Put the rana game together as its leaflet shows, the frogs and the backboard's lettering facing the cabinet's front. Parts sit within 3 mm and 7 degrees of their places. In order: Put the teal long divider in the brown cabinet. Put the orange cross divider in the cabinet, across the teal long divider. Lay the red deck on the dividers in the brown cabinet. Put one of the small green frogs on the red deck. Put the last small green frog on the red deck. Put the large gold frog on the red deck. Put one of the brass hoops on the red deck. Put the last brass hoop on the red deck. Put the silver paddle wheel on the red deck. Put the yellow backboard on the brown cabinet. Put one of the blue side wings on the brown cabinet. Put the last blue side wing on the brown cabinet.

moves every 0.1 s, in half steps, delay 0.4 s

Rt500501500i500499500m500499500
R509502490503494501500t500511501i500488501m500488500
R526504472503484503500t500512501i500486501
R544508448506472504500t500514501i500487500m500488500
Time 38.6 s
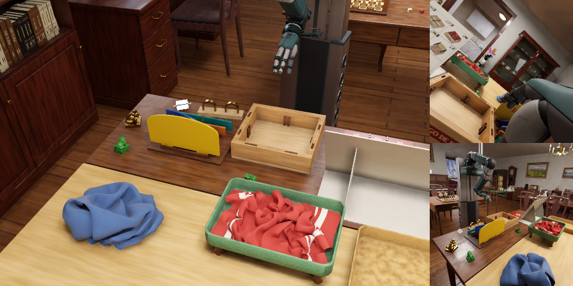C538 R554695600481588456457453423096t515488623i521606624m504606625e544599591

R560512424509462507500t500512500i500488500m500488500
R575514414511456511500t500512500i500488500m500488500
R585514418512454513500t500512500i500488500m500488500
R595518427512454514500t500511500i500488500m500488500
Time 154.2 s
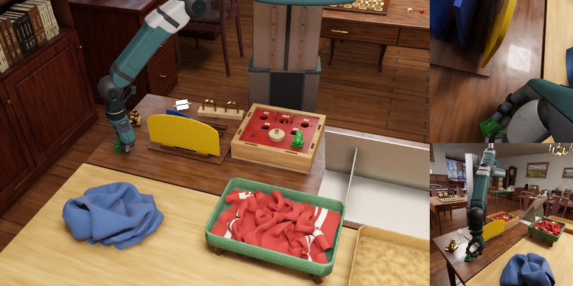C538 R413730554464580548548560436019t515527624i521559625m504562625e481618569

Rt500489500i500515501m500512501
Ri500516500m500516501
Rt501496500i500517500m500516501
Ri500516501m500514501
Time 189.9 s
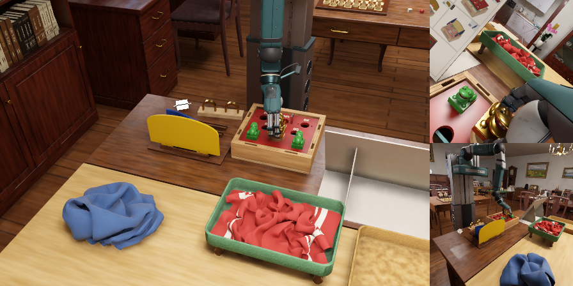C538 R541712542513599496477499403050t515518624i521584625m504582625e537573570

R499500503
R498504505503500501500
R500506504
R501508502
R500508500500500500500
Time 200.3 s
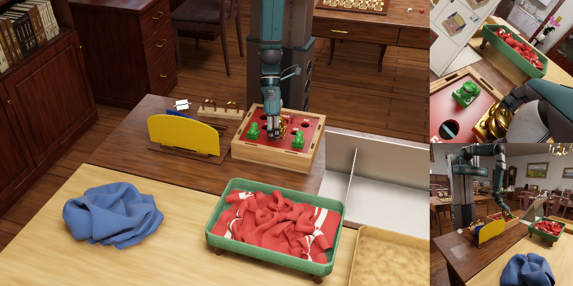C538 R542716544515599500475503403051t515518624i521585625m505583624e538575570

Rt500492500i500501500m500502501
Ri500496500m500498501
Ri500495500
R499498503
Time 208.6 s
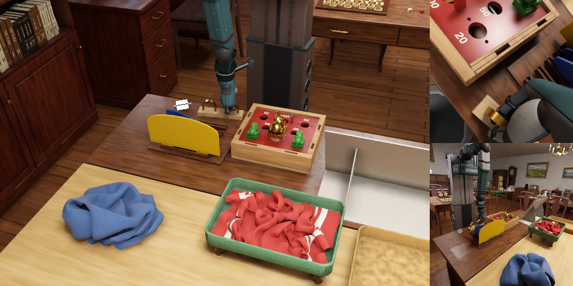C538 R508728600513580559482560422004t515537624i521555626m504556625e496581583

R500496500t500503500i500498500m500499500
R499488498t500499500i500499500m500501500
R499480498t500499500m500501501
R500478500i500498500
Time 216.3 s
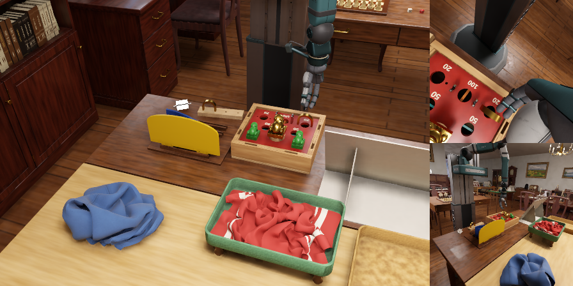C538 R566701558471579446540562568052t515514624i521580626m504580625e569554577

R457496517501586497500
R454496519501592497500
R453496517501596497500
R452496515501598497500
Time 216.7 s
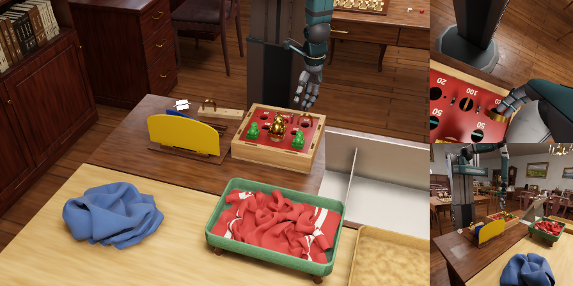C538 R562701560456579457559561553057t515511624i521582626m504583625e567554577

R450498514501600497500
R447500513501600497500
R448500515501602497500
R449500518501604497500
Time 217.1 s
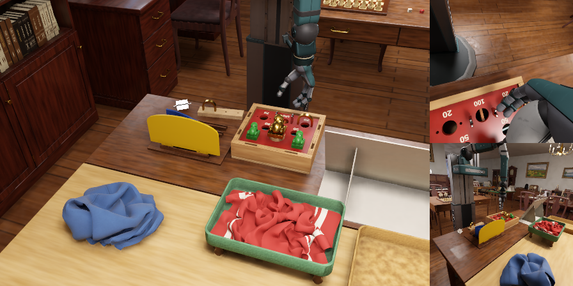C538 R552700565440580493580560505057t515511624i521582626m504583625e559553575

R448500521501606497500
R446504522499606498500
R444508523499606498500
R445512524499608498500
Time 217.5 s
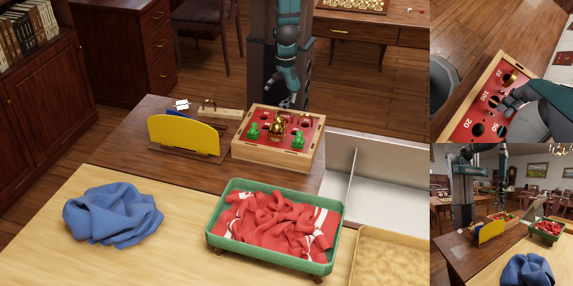C538 R542700569452581535564559451057t515511624i521582626m504583625e547553574

R443514525501608497500
R443516525501608497500
R442514528499608498500
R444514531499608498500
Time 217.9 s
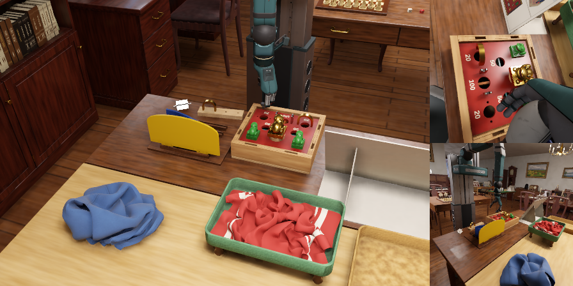C538 R532701575490581558513559420057t515511624i521582626m504583625e533553574

R447514534499606498500
R447514534499606498500
R449512534500604500500
R450512536500604500500
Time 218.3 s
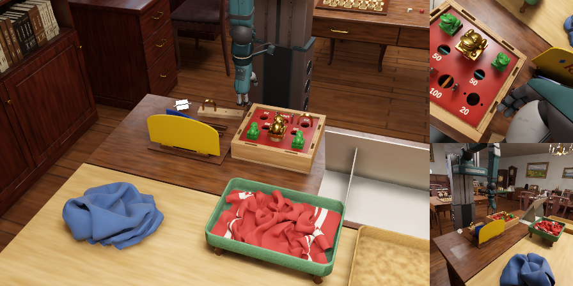C538 R522704580535581548453559434057t515511624i521582626m504583625e517556577

R454512536500604500500
R455514533500602500500
R455516533500600500500
R455518533500598500500
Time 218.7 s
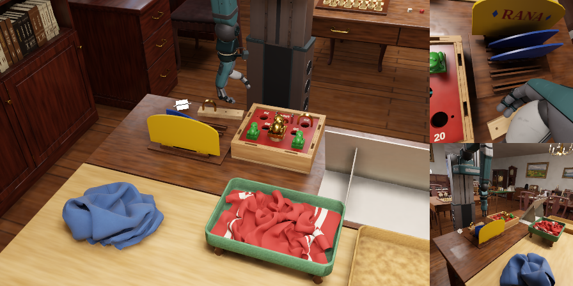C538 R512707586559580511421560485057t515511624i521582626m504583625e502559582

R457516533500596500500
R459514532500594500500
R461512531500594500500
R462510528500592500500
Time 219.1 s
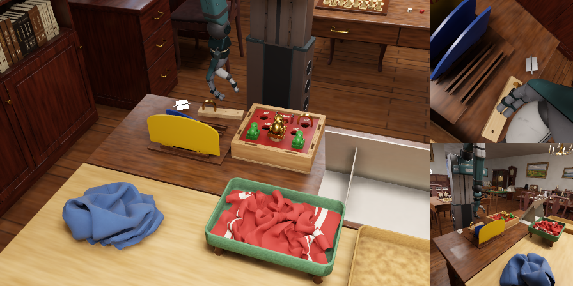C538 R502710591551580469431560541057t515511624i521582626m504583625e491562589

R465510525500588500500
R468508522500580500500
R474506517500562500500
R481506512500544500500
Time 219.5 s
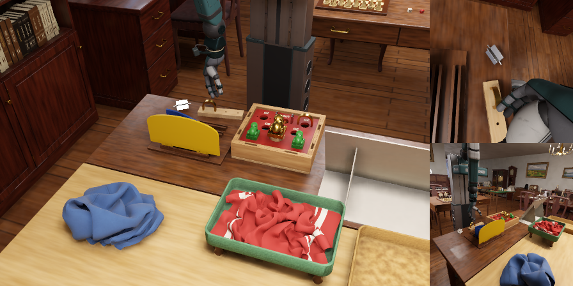C538 R493712597520580443473560575057t515511624i521582626m504583625e483566595

R490504506500524500500
hold
hold
hold
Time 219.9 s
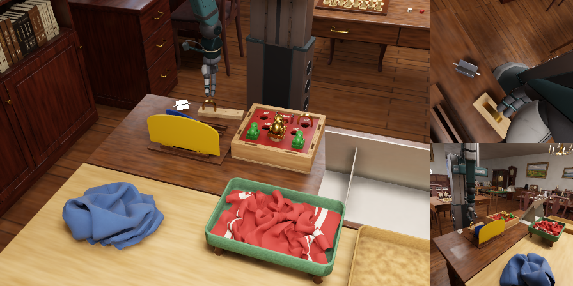C538 R485714601490580440513561579057t515511624i521582626m504583625e480568598

R503518503t500506500i500495500m500495500
R505536507
R505548507502500499500i500495500m500495500
R501548502t500503500m500499500
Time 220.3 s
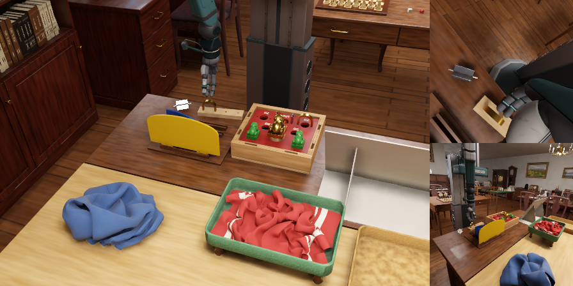C538 R484714601486580441518561577057t515511624i521582626m504583625e479568599

R499546498t501513498i499491498m500496499
R500538494500498500500t500504500i500495499m500498500
R500522496t501512498i500492498m500494499
R501508497t499494501i500504501m500500501
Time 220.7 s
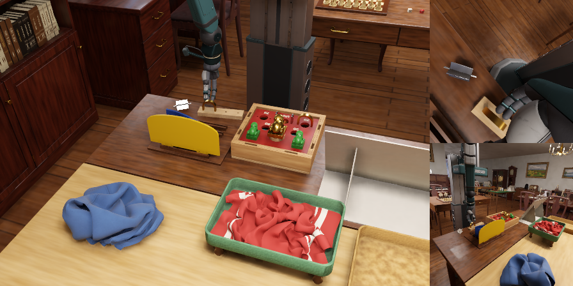C538 R485722602486580441519560578046t515516624i521577626m504578625e478574599

hold
Ri500506501
Rt500504500i500496500m500496500
Rm500495500
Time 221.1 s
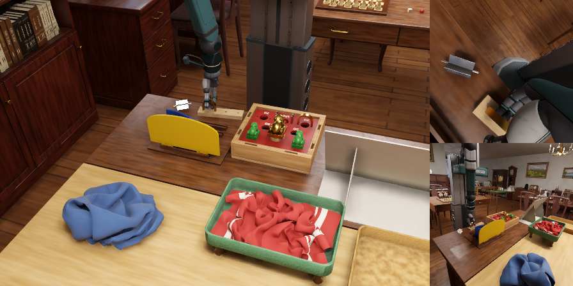C538 R485728601487580441518560578030t516526623i521569624m504573625e479582598

Ri500495500m500495500
Rt500504500i500495500m500495500
Rt500504500i500496500m500495500
Ri500495500m500495500
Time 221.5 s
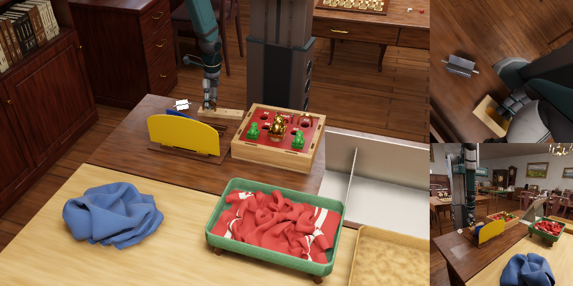C538 R485728601487580441518560578036t515521624i521572625m504572625e479582598

Rt500504500i500495500m500495500
Rt500504500i500495500m500495500
Rt500504500i500495500m500495500
Rt500504500i500495500m500495500
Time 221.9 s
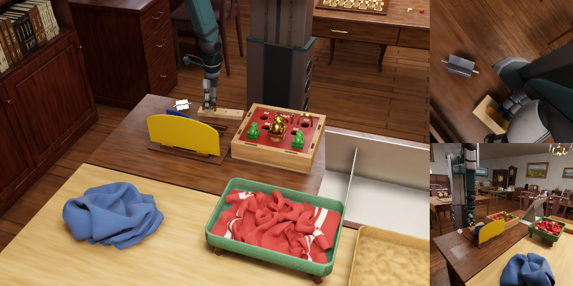C538 R485728601487580441518560578024t515527624i521566625m504566625e479582598

Rt500504500i500495500m500495500
Rt500504500i500496500
Rt500504500
Rt500501500
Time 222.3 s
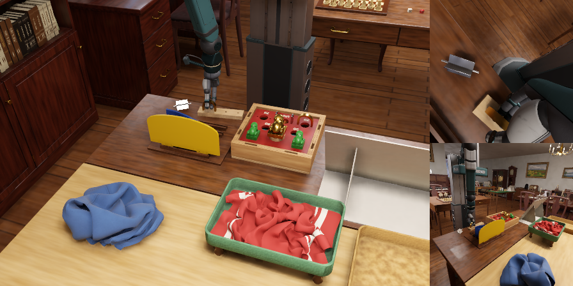C538 R485728601487580441518560578014t515531624i521560625m504560625e479582598

Rt500504499i500497499m500498499
Rt500502500i501500500m499500500
Rt500503499i500498499m500499499
Rt500506498i500496498m500498499
Rt499500500i500501500m500501500
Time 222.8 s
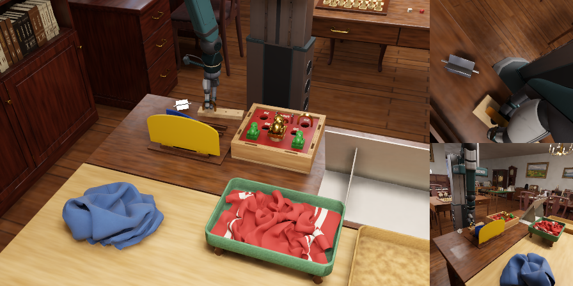C538 R485728601487580441518560578002t516537624i521554625m504555625e479582598

Ri500503501
Rt500497501
Rt500502500i500499500m500499500
R500492500t501507498i499495498m500497499
R499484498t500500501i500501500m500500501
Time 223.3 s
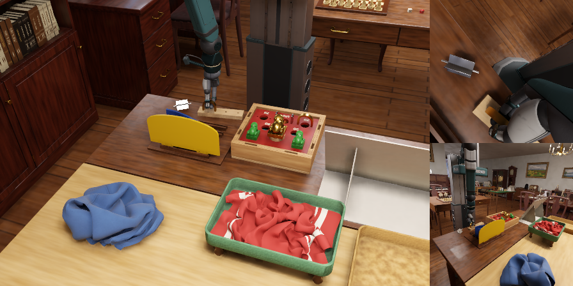C538 R485728601487580441518560578000t515540623i521553624m504554624e479582598

R497478499i500502501
R498478501t500497501i500502501m500502501
R498478501
R500480500
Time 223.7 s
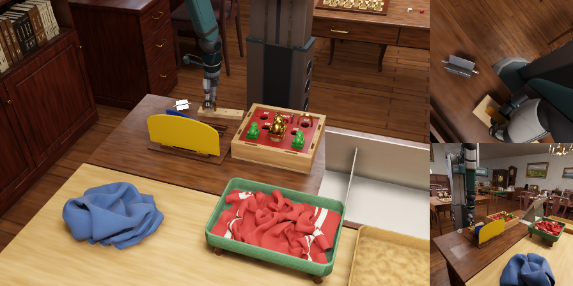C538 R485727601487580441518560578000t515541623i521553624m504554624e479582598

R500486500
hold
hold
Ri501499500
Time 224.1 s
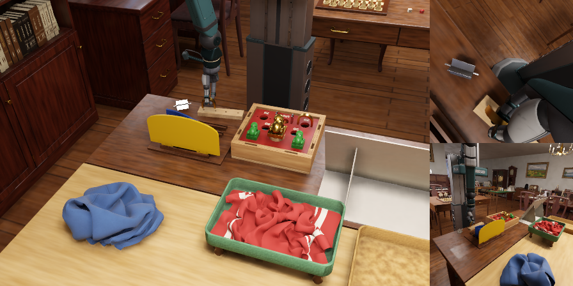C538 R485723601487580441518560578002t515538625i521556626m504556626e479577598

hold
R503496497500488500500
R506494493500472500500
R511492491500452500500
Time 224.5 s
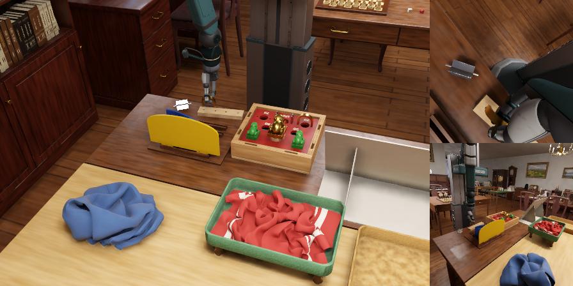C538 R485722601487580441518560578003t515538624i521556626m504556626e479575598

R514490488500436500500i499499500
R517488484500426500500m500499499
R516488481500420500500i499499499
R516488481500418500500
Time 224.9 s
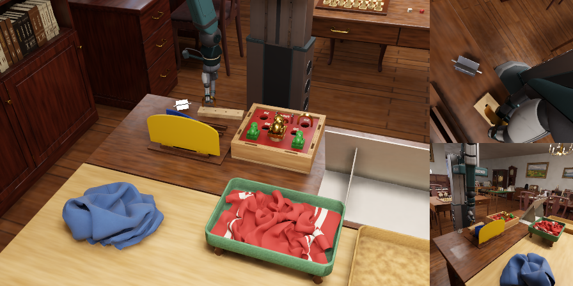C538 R486721600494580440508560579002t515538624i522556626m504556626e479575598

R518486480500416500500
R520486479500414500500
R519484477498412501500
R521486477498410501500
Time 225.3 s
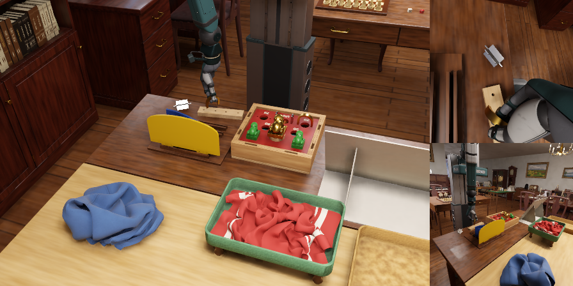C538 R490719597526580446466560572002t515538625i521555625m504555625e480572597

R523488476500410500500i501501500
R524486475500410500500
R524484475500408500500
R524484475500406500500i500500501m500500501
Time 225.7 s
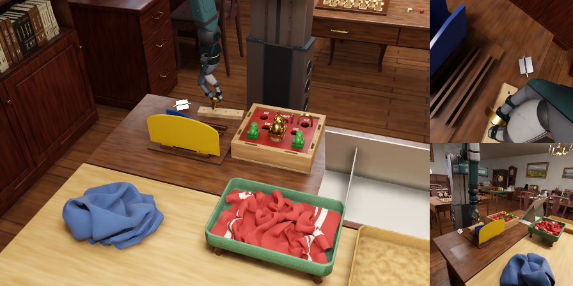C538 R495716593552580471430560539002t515538624i521555625m504555625e483569595

R526484474500404500500
R528484474500404500500
R531486476500402500500
R532486478500402500500i500499499
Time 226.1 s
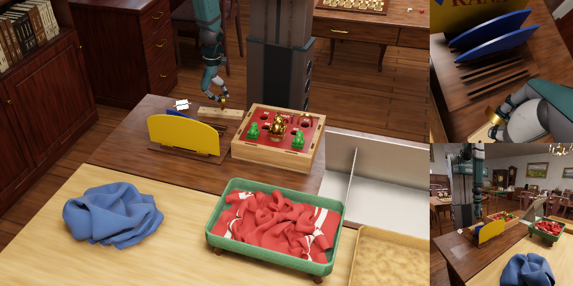C538 R501713590559580509421560488002t515538624i522556625m504555625e489566590

R533486480500402500500i500498499m500500499
R533486480500402500500
R535486479500400500500i499499500
R536488481500400500500
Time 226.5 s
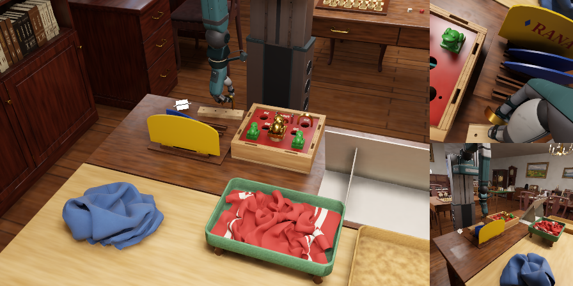C538 R506710586540580545447560440003t515538625i521556626m504555626e497563584

R534490484500402500500
R534492488500402500500
R533492491500402500500
R533494491500402500500
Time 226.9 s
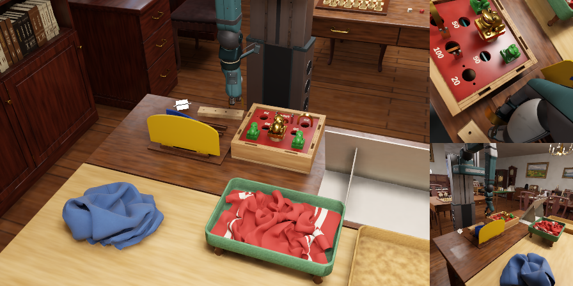C538 R512707582500580560499560420002t515538625i521555626m504555625e508560579

R530496490500404500500i501499499
R529498491500404500500
R527498491500406500500
R525498492500408500500
